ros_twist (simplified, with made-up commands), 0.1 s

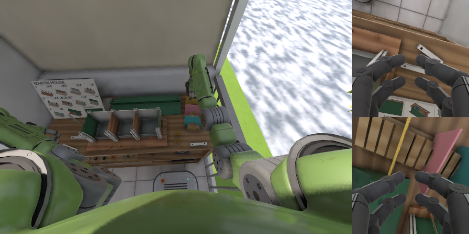R 628 -139 207, -1 -1 -100, -96 -26 2, 13, tips 18 -15 146, 18 14 146, -18 15 147, -18 -14 147. L 334 641 231, 0 0 -100, -24 97 0, 13, tips 19 14 146, 18 -15 146, -18 -14 146, -18 15 147. Base. Camera 101 -1 836, 50 -3 -86, -5 -100 0

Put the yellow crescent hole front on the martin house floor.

right_twist: {linear: {x: 0.064, y: -0.167, z: -0.026}, angular: {x: 0.02, y: -0.01, z: -0.93}}
right_gripper: {position: 0.013}
right_thumb: {thumb_x: 0.000, thumb_y: 0.000, thumb_z: 0.000}
right_index: {index_x: 0.000, index_y: 0.000, index_z: 0.000}
right_middle: {middle_x: 0.000, middle_y: 0.000, middle_z: 0.000}
right_ring: {ring_x: 0.000, ring_y: 0.000, ring_z: 0.000}
left_twist: {linear: {x: 0.000, y: 0.000, z: 0.000}, angular: {x: 0.00, y: 0.00, z: 0.00}}
left_gripper: {position: 0.013}
left_thumb: {thumb_x: 0.000, thumb_y: 0.000, thumb_z: 0.000}
left_index: {index_x: 0.000, index_y: 0.000, index_z: 0.000}
left_middle: {middle_x: 0.000, middle_y: 0.000, middle_z: 0.000}
left_ring: {ring_x: 0.000, ring_y: 0.000, ring_z: 0.000}
cmd_vel: {linear: {x: 0.000, y: 0.000}, angular: {z: 0.00}}
